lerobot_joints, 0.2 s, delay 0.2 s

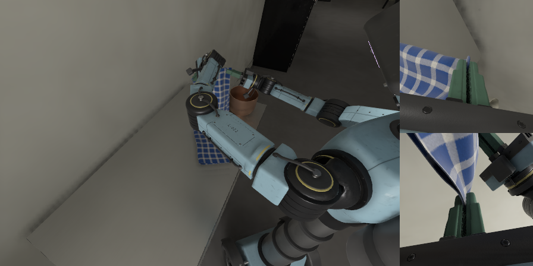R joints 59 -1 -47 48 -27 24 -107, 677 103 305, 54 80 25, -84 54 6, 3. L joints 87 26 -83 59 47 -66 -53, 730 264 264, 68 22 -70, 73 -13 67, 3. Torso joints 404. Camera -74 482 743, 65 -20 -73, -30 -96 -1
{"right_j1.pos": 58.6, "right_j2.pos": -0.8, "right_j3.pos": -46.8, "right_j4.pos": 47.6, "right_j5.pos": -27.0, "right_j6.pos": 24.4, "right_j7.pos": -107.5, "right_grip.pos": 3, "left_j1.pos": 87.3, "left_j2.pos": 25.8, "left_j3.pos": -82.7, "left_j4.pos": 58.9, "left_j5.pos": 47.4, "left_j6.pos": -66.4, "left_j7.pos": -53.1, "left_grip.pos": 3, "t1.pos": 403.6}

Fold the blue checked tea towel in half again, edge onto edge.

{"right_j1.pos": 61.0, "right_j2.pos": -6.5, "right_j3.pos": -41.6, "right_j4.pos": 34.2, "right_j5.pos": -24.9, "right_j6.pos": 28.2, "right_j7.pos": -110.1, "right_grip.pos": 0, "left_j1.pos": 85.9, "left_j2.pos": 16.6, "left_j3.pos": -81.8, "left_j4.pos": 40.2, "left_j5.pos": 47.2, "left_j6.pos": -57.0, "left_j7.pos": -58.7, "left_grip.pos": 0, "t1.pos": 403.6}
